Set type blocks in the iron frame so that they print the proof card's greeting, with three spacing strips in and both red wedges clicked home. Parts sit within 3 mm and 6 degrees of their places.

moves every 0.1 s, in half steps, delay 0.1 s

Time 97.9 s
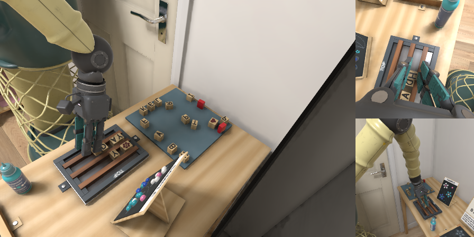C546 R457623333488593464428516567023e393473340

R506516496518500517500
R506518498514500516500
R508510502508500510500
R508504506e504512492
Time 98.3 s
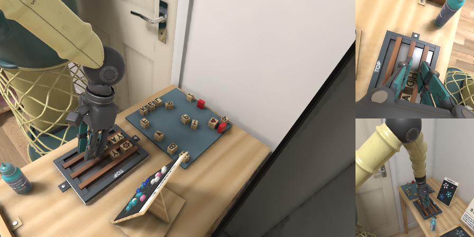C546 R459626332477594475427500568023e394480334

R506500508
R506500508
R510500510
R510498512
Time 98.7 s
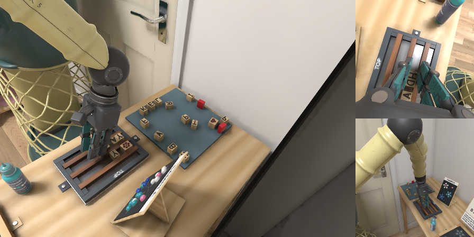C546 R460626334476594475427500568023e396482333

R510498510
R508500510
hold
R502500504
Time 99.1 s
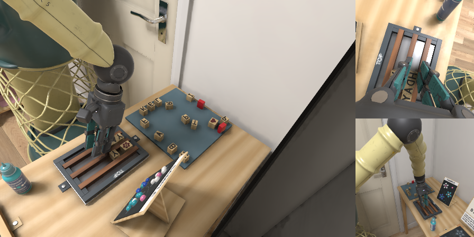C546 R462626336476594475427500568023e398482335

hold
hold
R500500502500500500515
R500500502500500500503
hold
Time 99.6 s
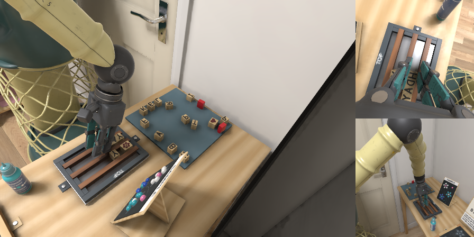C546 R462626336476594475427500569024e398482335

R500498500
hold
hold
R500500502
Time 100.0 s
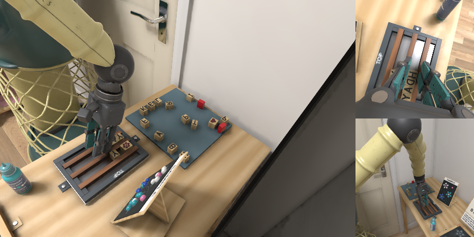C546 R462626336476594475427500568026e398482335

hold
hold
R500486500
R500474500
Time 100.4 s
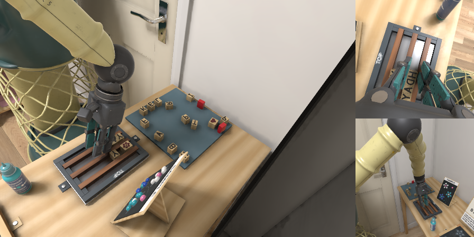C546 R462626336476594475427500569026e398482335

R508468504500504500500
R524472513500510500507e502496504
R561478528500526500500e538510513
R593486545500542500500e573522528
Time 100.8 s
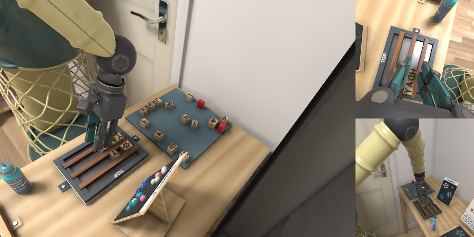C546 R464620337476594476429500571029e397479336

R618494557500552500500e597534541
R630498564500558500500e605542547
R634498564500560500500e603550549
R634498562500560500500e597556547
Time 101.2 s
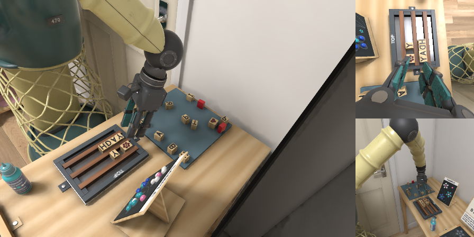C546 R488618349468594486460500592033e416486344

R628504558500558498500
R619512553500554498500
R599518547500546498500
R575520538500534498500
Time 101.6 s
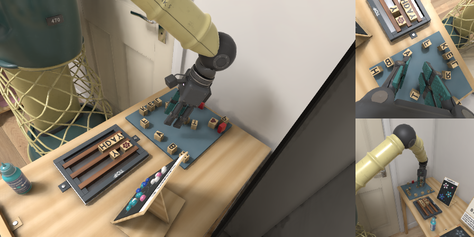C546 R516619362465594501502500600033e436499355

R545514521500522498500
R522508509500512498500
hold
R500502498
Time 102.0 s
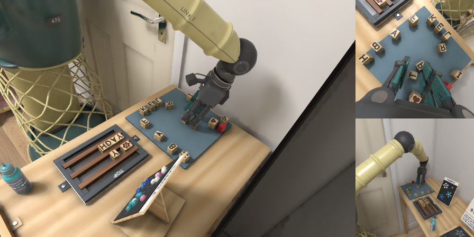C546 R527622368466594507521500598033e444506360

hold
hold
hold
R502504502
R502512502
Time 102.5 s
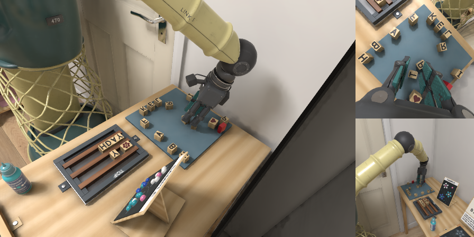C546 R527622367466594507521500598033e444506360

R502518502e504514494
R500518500
R500514500
R500506502
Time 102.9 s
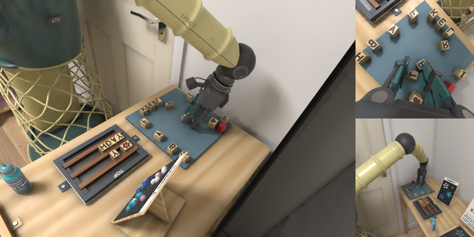C546 R528626367466594507521500598033e445509359

hold
R500500500500500500483
hold
hold
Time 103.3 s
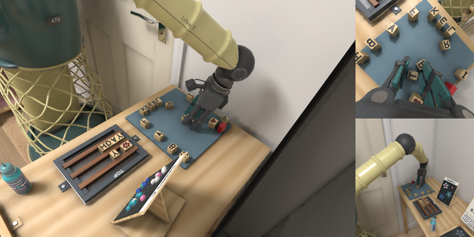C546 R528627368466594507521500598028e445509359

hold
hold
R500500500500500500492
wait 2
R500472500
R500446500
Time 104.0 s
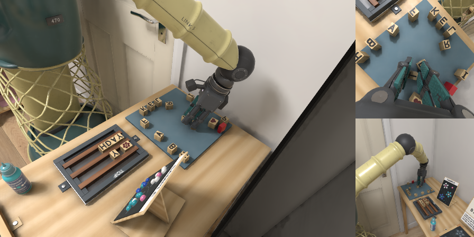C546 R528626368466594508521500598023e445509359

R494444498498496500500
R482462493498492500500
R457478479496482502500
R425486466494468502500e453452479
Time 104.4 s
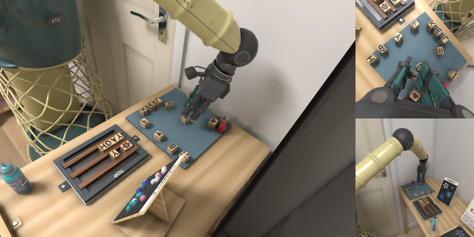C546 R525616366467594505516501599023e441502360

R397492451492458500500e435440470
R382496443490450500500e425432472
R376496440490448500500e419428476
R374496440488448500500e413430479
